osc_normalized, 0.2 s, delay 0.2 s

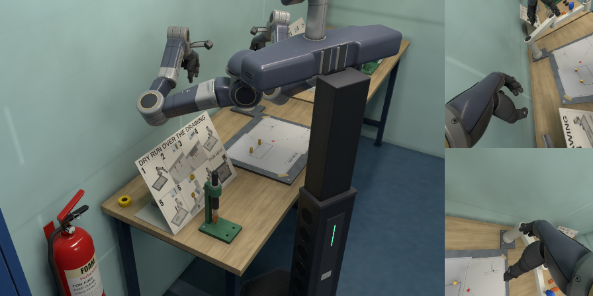R 566 -154 368, 0 0 -100, 100 0 0, 96, tips 15 -12 123, 21 106 124, 4 106 125, -13 107 122, -28 104 102. L 495 202 395, 0 0 -100, -77 64 0, 36, tips 15 -21 124, 24 -72 125, 6 -72 125, -10 -40 66, -22 -39 59. Base. Camera -992 906 1161, 72 -41 -56, -49 -87 0

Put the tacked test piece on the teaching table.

[-0.004, -0.003, 0.001, 0.000, 0.000, 0.000, -1.00, 0.000, 0.000, 0.000, 0.000, 0.000, 0.000, 0.000, 0.000, 0.000, 0.000, 0.000, 0.000, 0.000, 0.000, 0.000, -0.004, -0.003, 0.002, 0.000, 0.000, 0.000, 0.25, 0.000, 0.000, 0.000, 0.000, 0.000, 0.000, 0.000, 0.000, 0.000, 0.000, 0.000, 0.000, 0.000, 0.000, 0.000, 0.004, 0.008, -0.003]
